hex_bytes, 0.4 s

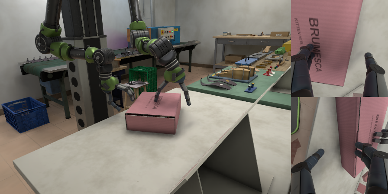R -110 347 883, 60 79 -14, 76 -62 -18, 78, tips 0 -48 146, 12 46 146, -12 46 147. L 107 321 835, -8 100 3, 97 9 -23, 126, tips 0 75 146, 12 -72 147, -12 -72 147. Base. Camera 1213, -1 34 94, 100 4 0

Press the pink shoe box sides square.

7F585675B80080080062980080080080080080080080080080C7FD7A6800800800000800800800800800800800800800800800800
